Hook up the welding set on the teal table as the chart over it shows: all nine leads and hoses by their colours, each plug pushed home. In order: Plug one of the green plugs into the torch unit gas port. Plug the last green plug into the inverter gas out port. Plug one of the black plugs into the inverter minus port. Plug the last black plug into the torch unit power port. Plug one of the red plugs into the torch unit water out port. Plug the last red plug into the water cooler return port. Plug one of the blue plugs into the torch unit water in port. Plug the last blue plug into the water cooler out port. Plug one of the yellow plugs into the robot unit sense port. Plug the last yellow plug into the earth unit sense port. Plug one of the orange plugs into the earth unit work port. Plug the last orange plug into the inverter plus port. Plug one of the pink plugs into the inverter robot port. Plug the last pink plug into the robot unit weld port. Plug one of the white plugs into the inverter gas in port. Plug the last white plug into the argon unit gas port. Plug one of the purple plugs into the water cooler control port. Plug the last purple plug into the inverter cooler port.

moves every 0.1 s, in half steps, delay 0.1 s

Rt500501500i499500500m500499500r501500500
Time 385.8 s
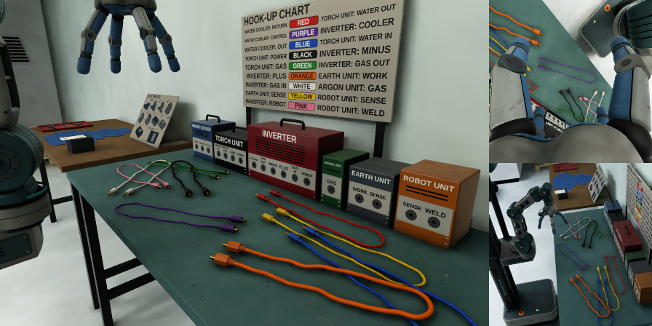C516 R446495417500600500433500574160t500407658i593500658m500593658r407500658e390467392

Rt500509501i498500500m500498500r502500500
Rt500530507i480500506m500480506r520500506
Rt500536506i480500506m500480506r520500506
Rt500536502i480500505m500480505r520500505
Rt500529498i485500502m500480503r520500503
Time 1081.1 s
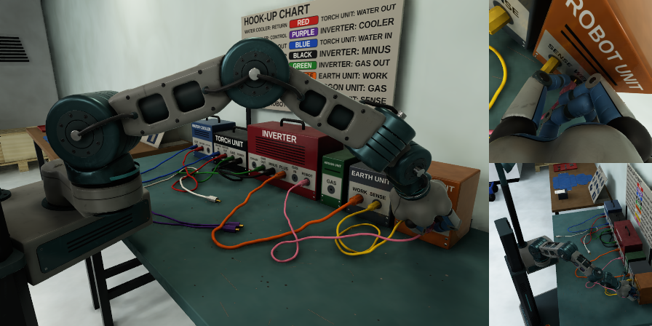C516 R601582409554571545564500423012t500486658i488500629m500517657r523500597e506500374

R461498461499514502500t500504497
R455504459500526500500t500508496
R453506452500538500500t500511495
R452506447500542500500e452462503
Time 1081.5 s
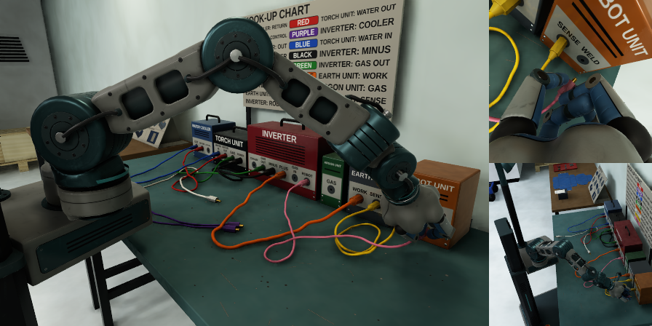C516 R593582401558572539556500417012t500483658i488500629m500514655r523500597e499493371

R453508445500544500500
R454508444500544500500
R458510444499546502500t500501500
R464514443499544502500t500502500
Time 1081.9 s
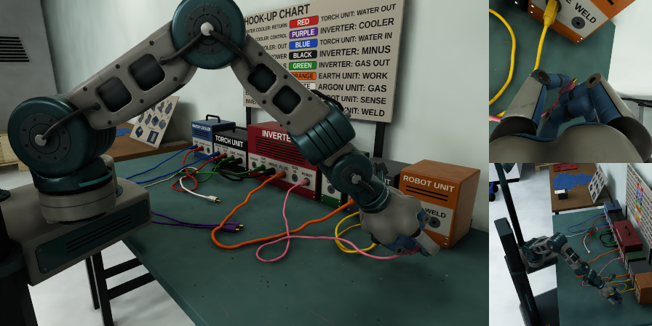C516 R584583388567571520528500404012t500485658i488500629m500516656r523500597e490485372

R472522446499542502500t500504499
R477526450499538502500t500507498
R487524462500532500500t500510495
R497522469500526500500t500513494
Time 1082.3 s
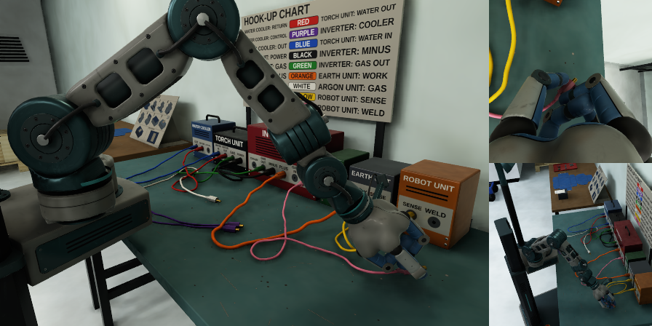C516 R577587376570572500499501400012t500483659i488500630m500514655r523500597e489483375

R507522480500518500500
R511518488
R508510496
hold
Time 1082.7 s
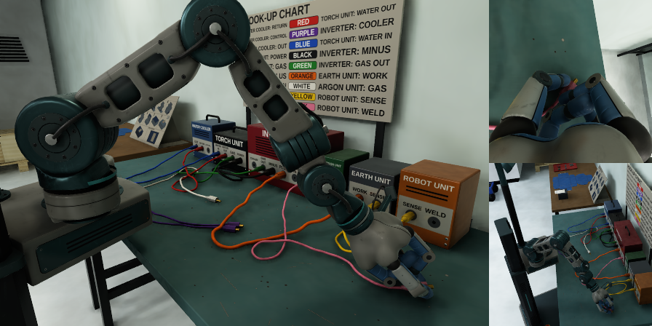C516 R578592371569572491486501401012t500487658i488500629m500517657r523500597e492486377

R501496498t500500499
Rt500499499
Rt500500498
Rt500504497
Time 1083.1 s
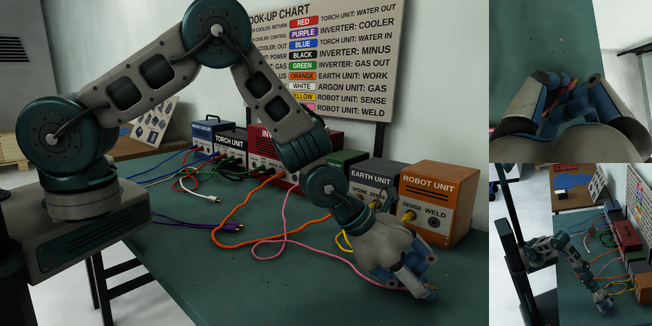C516 R578592371569572491486501401013t500484659i488500629m500515656r523500597e492486377

Rt500493498m500505499
hold
Rt500493498
Rt500495501m500507501
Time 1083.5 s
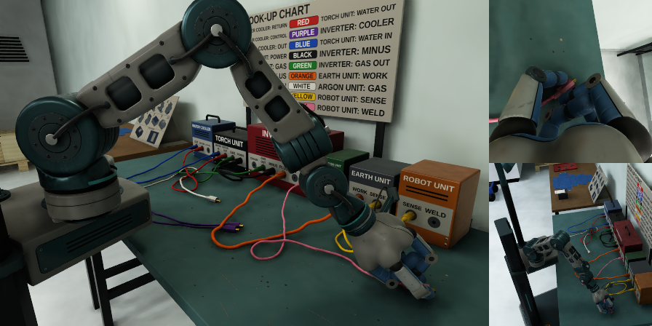C516 R578592371569572491486501401020t500478657i488500630m500517655r523500597e492486377

Rt500499502m500505502
Rt500502501m500503502
hold
Rt500503500m500499501
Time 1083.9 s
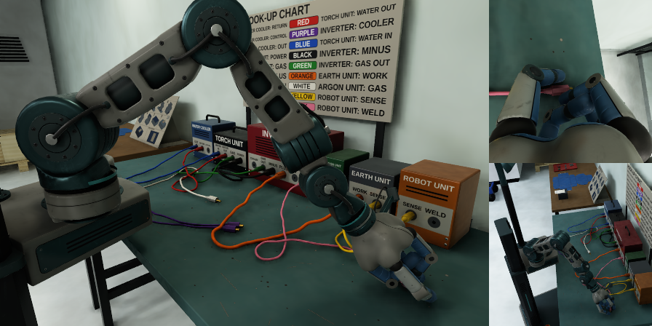C516 R578592371569572491486501401027t500477657i488500630m500523657r523500597e492486377

hold
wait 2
R498486503500504500500
R497474505498510499500
R496474509498522499500e493486534
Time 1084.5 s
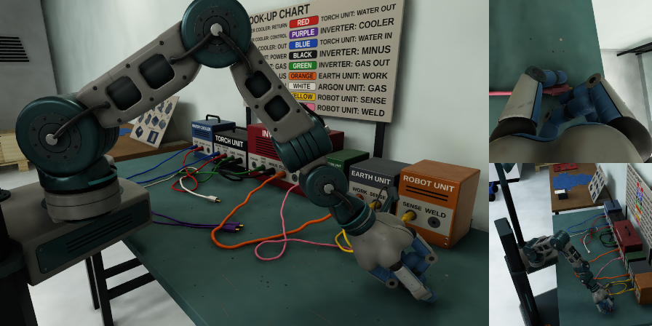C516 R578590371569572489484501401025t500478658i488500630m500522657r523500597e491484378

R498482510498532499500e502494550
R497486515498540499500e510500563
R496486517498546499500
R495486518497550498500
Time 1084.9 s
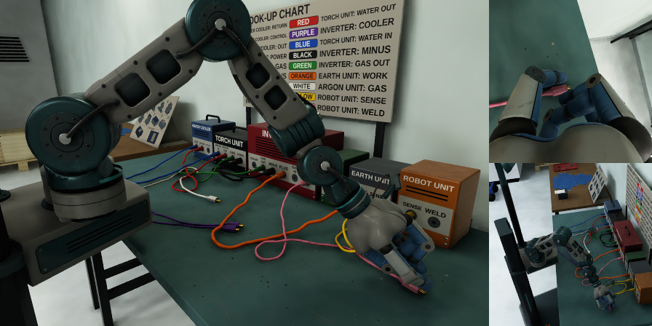C516 R577586373565571473462500408025t500478658i488500630m500522657r523500597e492483390

R492490519497552498500
R491492520497550498500
R491492520497548498500
R492494519496546499500
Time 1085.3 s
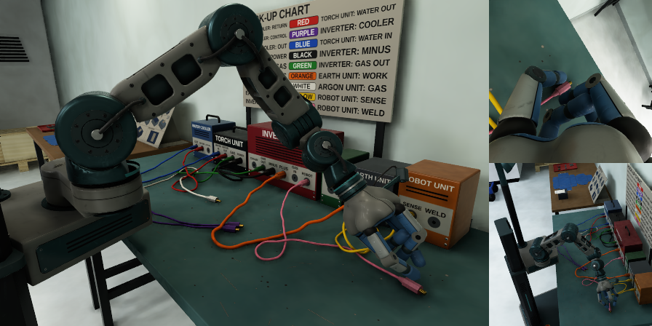C516 R576584376555570454436500424025t500478658i488500630m500522657r523500597e496485400

R495498518496542499500
R493504517497532500500
R489510516498520499500
R492506509498510499500
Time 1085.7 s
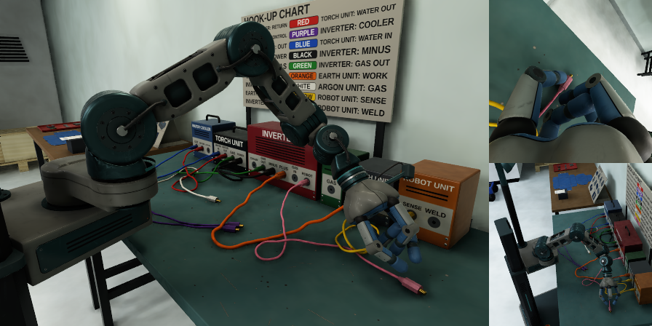C516 R574583379540569439417500445025t500478658i488500630m500522657r523500597e502490411

hold
hold
hold
R500500503
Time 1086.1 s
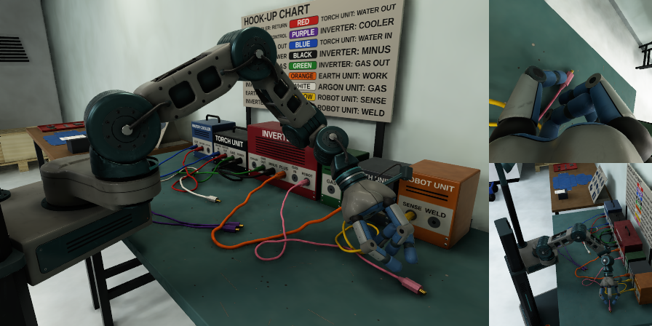C516 R573584380538568437414500449025t500478658i488500630m500522657r523500597e502492413

R502502501
R507508490
R512516479498500499500
R513522478497498498500
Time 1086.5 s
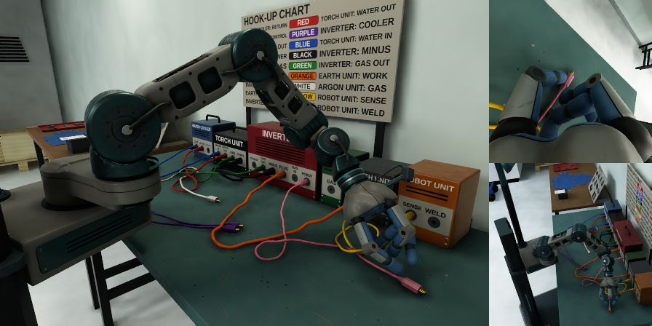C516 R574585379538568437414500449025t500478658i488500630m500522657r523500597e503492413

R511524484497498498500
R507524490497500498500
R502522494497500498500
R500518497e501520498
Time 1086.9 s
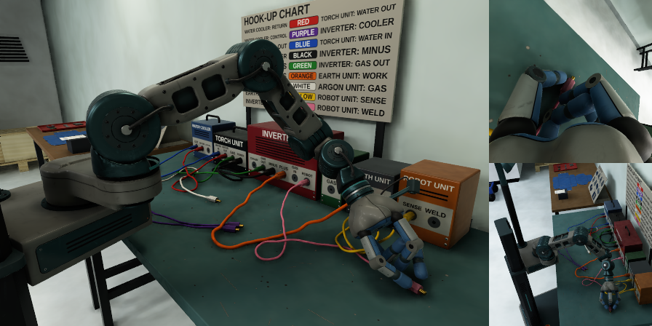C516 R576590376539566435414499448025t500478658i488500630m500522657r523500597e506497413

R501514498
hold
hold
hold
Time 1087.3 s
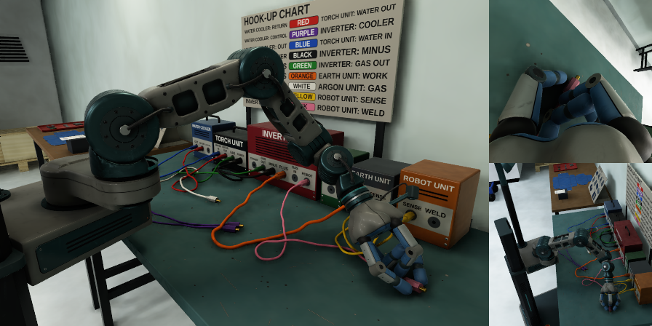C516 R576592375539565435415500448025t500478658i488500629m500522657r523500597e506500413

hold
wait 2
R498502499
hold
hold
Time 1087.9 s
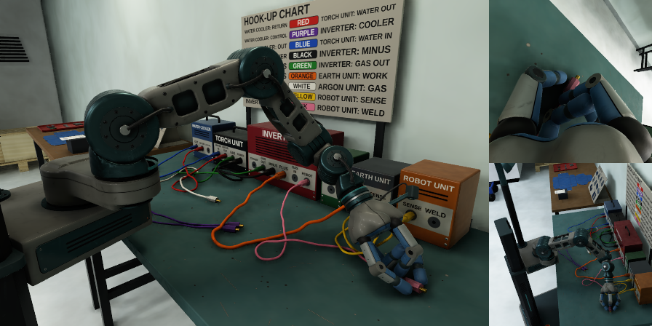C516 R576592375539565435415500448025t500478658i488500629m500522657r523500597e506500413

Rt500500499
Rt500507501m500491498
hold
Rm500491497
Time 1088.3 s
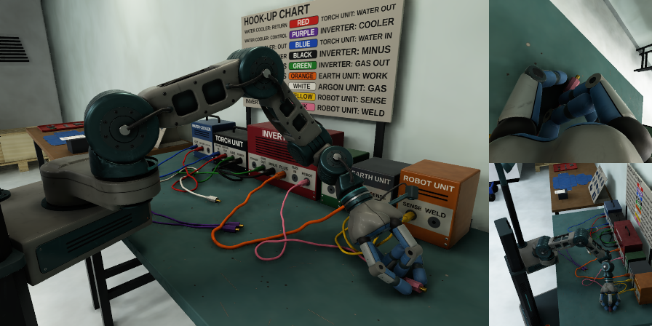C516 R576592375539565435415500448022t500479658i488500629m500520657r523500597e506500413

R500504497500500500500t500501501i499500499m500490496
R500504497t500502500i500500499m500490496
hold
Rt500503499i500500501m500493496
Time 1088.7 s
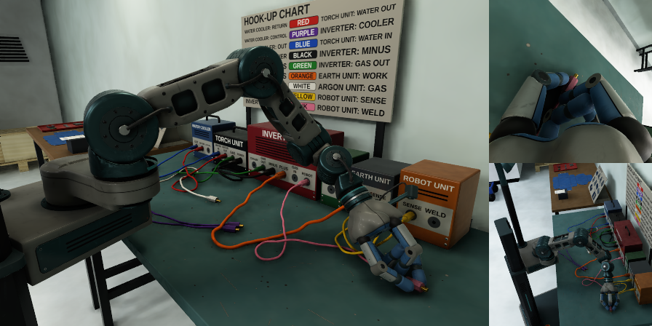C516 R576592375540565435415500448012t500482660i488500629m500514656r523500597e506500413

Ri500500501m500493496
hold
Ri500500499
hold
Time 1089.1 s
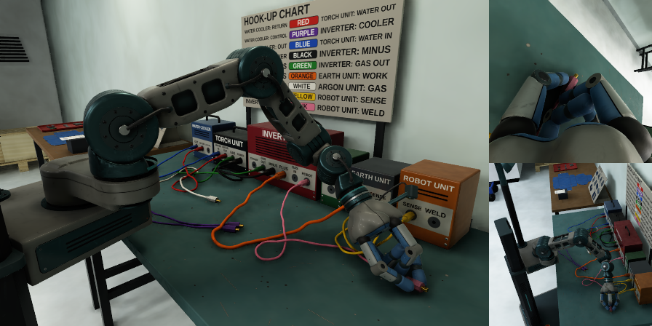C516 R576592375540565435415500448012t500483660i488500630m500514656r523500597e506500413

hold
Rt500513496m500490495
Rt500514495
Rt500516494
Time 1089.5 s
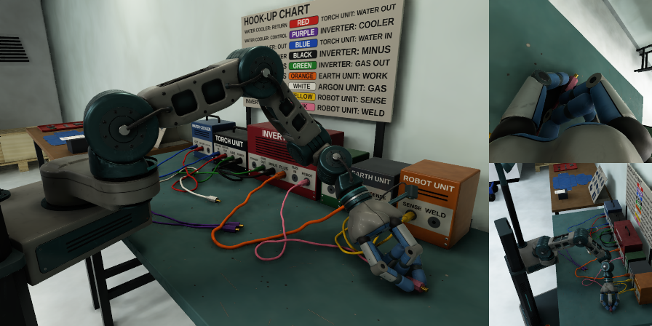C516 R576592375540565435415500448012t500483660i488500629m500514656r523500597e506500413

Rt500519490
Rt500519489m500488494
Rt500517490
Rt500515490
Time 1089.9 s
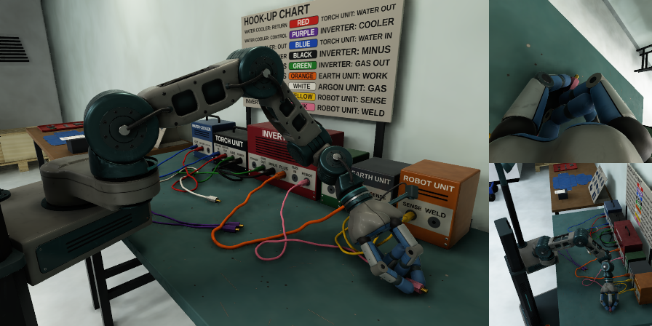C516 R576592375540565435415500448011t500488658i488500629m500518658r523500597e506500413

Rt500513491
Rt500512491m500487494
R499508502
hold
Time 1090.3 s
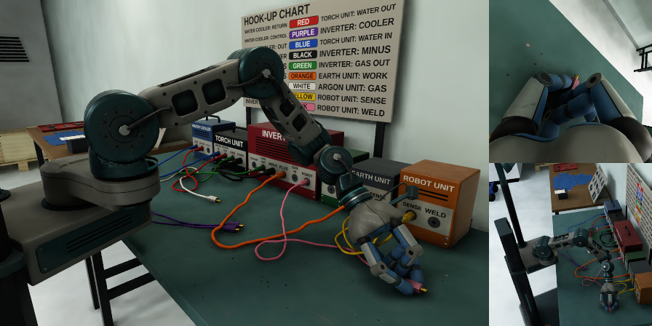C516 R576592375540565435415500448011t500489656i488500629m500519658r523500597e506500413

hold
hold
R495488497
R495472494502498501500
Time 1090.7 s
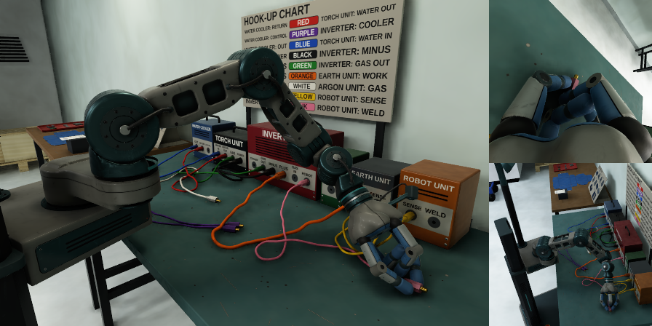C516 R575592375539565435415499448012t500490656i488500629m500520658r523500597e506500413

R495464489503486500500
R494468491502472501500
R494470488503462502500
R493466485503456502500
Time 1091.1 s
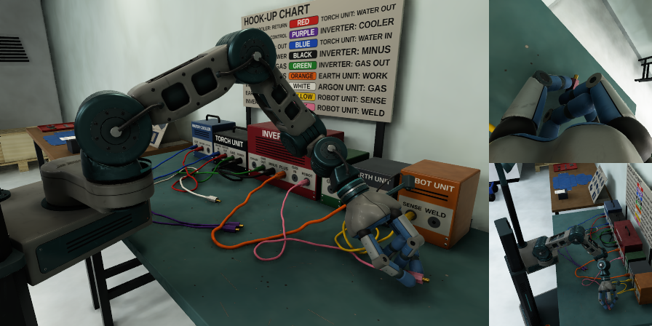C516 R575586374547566441422499437012t500490655i488500629m500521658r523500597e502493408

R495464482503452502500
R497466481505448503500
R499468480504448505500
R503470478504448505500
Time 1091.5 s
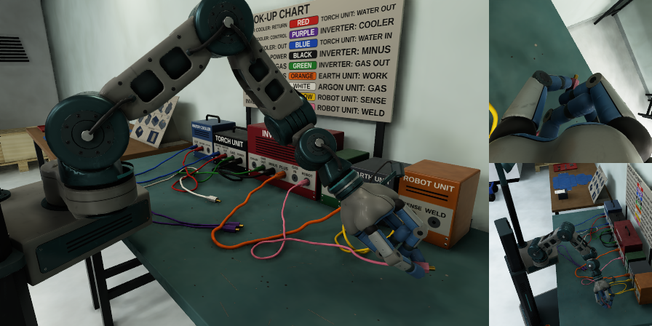C516 R574579371563568462449500414012t500490655i488500629m500521658r523500597e492481394

R508472481502450504500
R513474485502454504500
R519476497503462502500
R525480513503468502500
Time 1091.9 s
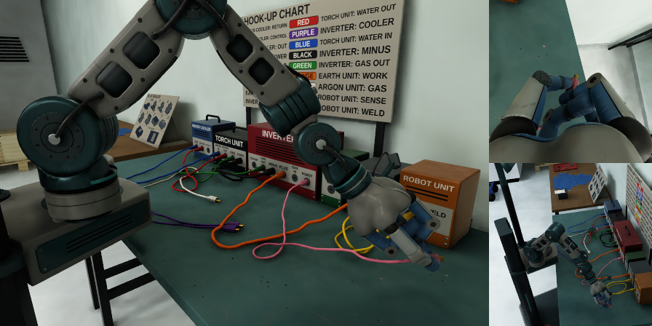C516 R576574368569570485480499402012t500490655i488500629m500521658r523500597e484474379

R531488539502476501500e502510490
R534490556502480501500
R530494565500476503500
R527492560500470503500
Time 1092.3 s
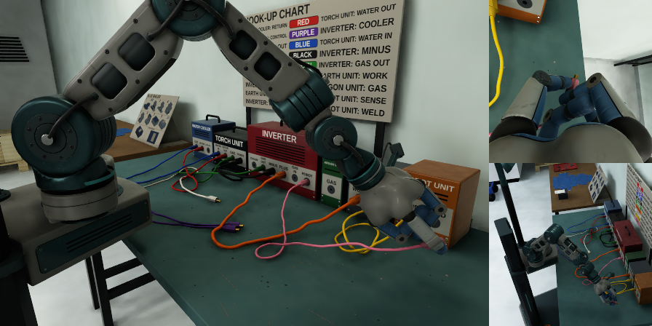C516 R582571377570571498497500400012t500490655i488500629m500521658r523500597e484475376

R523498558500466503500
R522506556500464503500
R522516556499464502500
R523518558499464502500
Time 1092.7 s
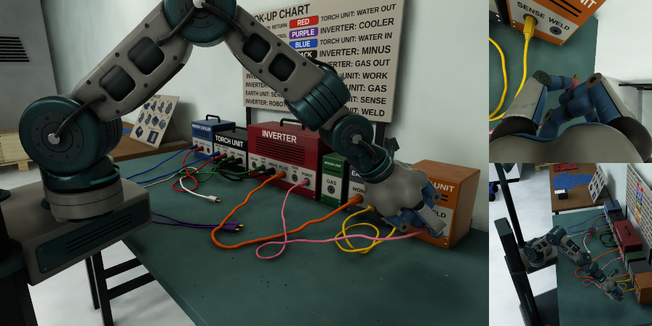C516 R588572391566573516524500403012t500490655i488500629m500521658r523500597e489479376

R526522554500464503500
R526526550500466503500
R529530539502470501500
R526528533500474500500
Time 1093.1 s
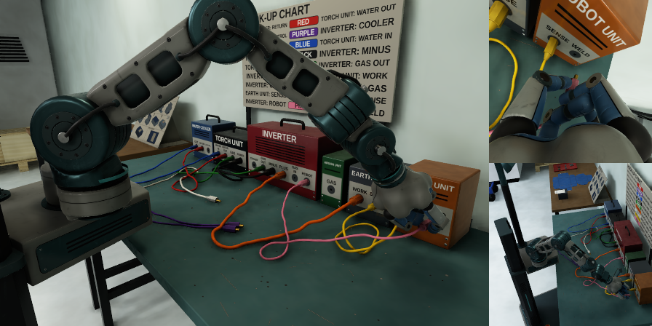C516 R592577401560574530544500410012t500490655i488500629m500521658r523500597e495484376

R521522522500482500500e528540498
R517516517500490500500e516528501
R509510508e509518501
hold
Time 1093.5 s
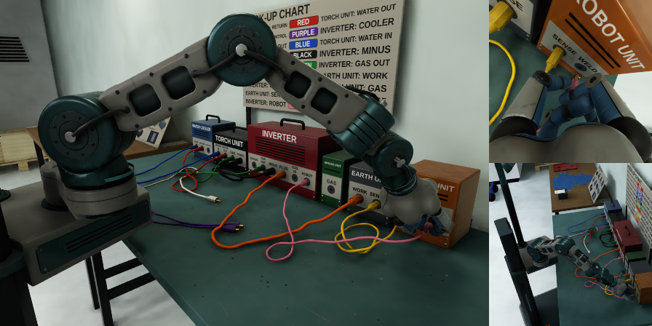C516 R597581406556574536554500416012t500490655i488500629m500521658r523500597e501492376

hold
hold
hold
hold
R505498506499508502500
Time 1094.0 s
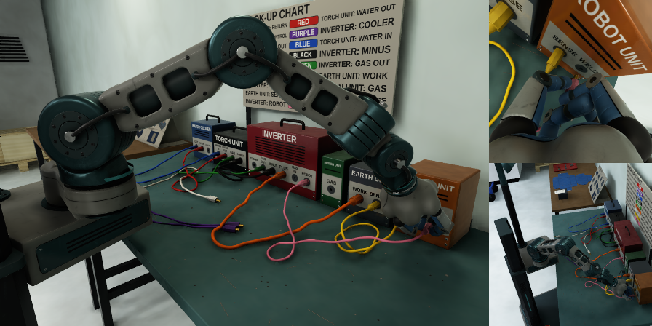C516 R597581406556574536554500416012t500490655i488500629m500521658r523500597e502493376

R511498512498516503500
R512504518495516504500
R508506513496512502500
R505502506
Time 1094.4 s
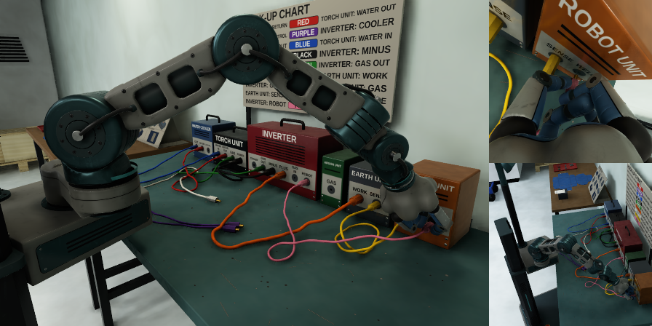C516 R599582408558576529545499411012t500490655i488500629m500521658r523500597e503492381

R502494501
R501494498
hold
hold
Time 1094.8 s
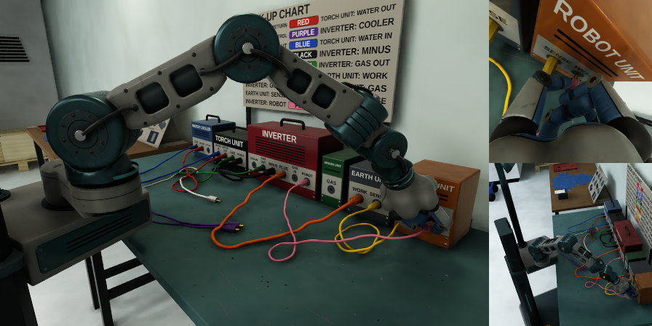C516 R599581408558576528545499411012t500490655i488500629m500521658r523500597e502491382

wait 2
R502500501
R505500503
R507500507
hold
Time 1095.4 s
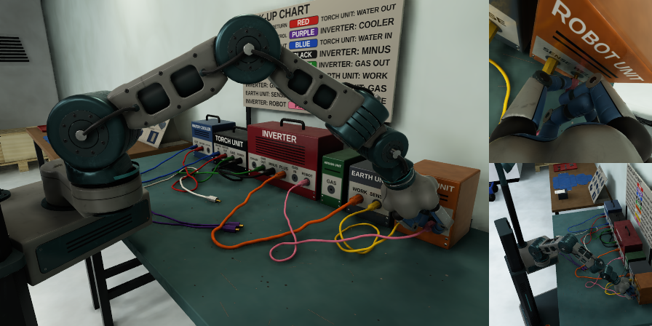C516 R600581409558576529545499411012t500490655i488500629m500521658r523500597e503492382

hold
R503500500
hold
hold
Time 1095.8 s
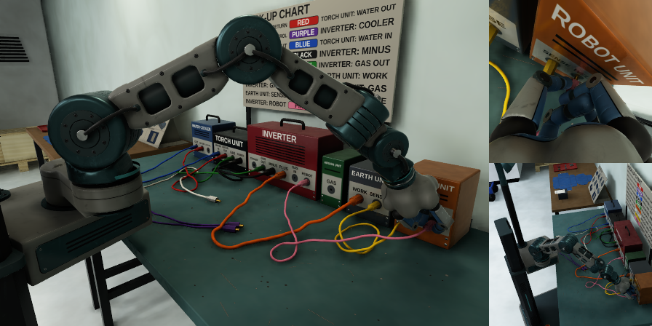C516 R600581409558576529545499411011t500491654i488500629m500521659r523500597e503492382

R503500502
R507498505
R509498508
R509498508
R507500507500500500500
R506504509
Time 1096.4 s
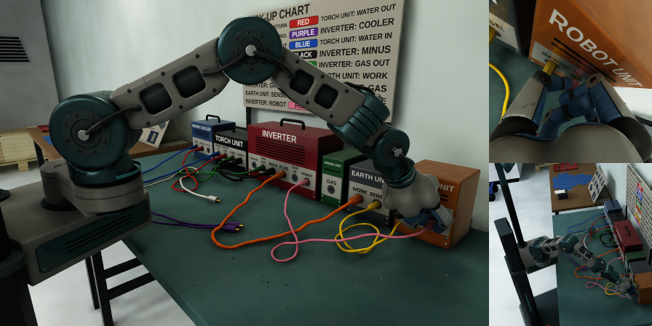C516 R601581410558576528545499411011t500492654i488500629m500522659r523500597e504492383

hold
R505502506
hold
hold
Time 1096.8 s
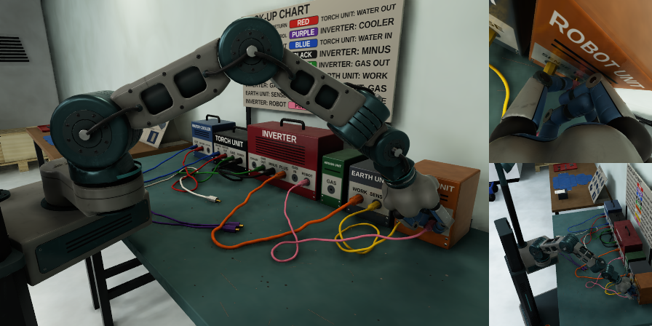C516 R601582410558577528545499410011t500492654i488500629m500522659r523500597e504492383

R507500507
hold
R509500508
hold
R509500508
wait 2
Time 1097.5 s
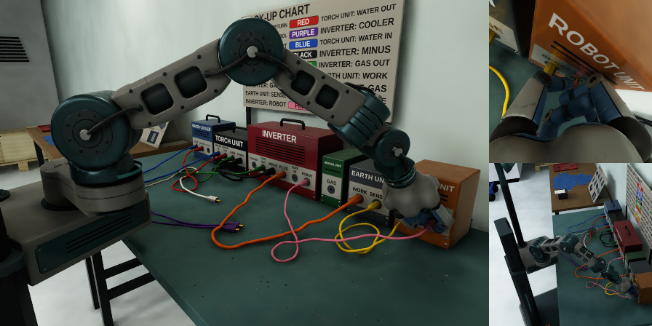C516 R601582410558577528545499410011t500493653i488500629m500522659r523500597e504492383

R504500505
R502500504
hold
hold
R503496502t500492499m500501499
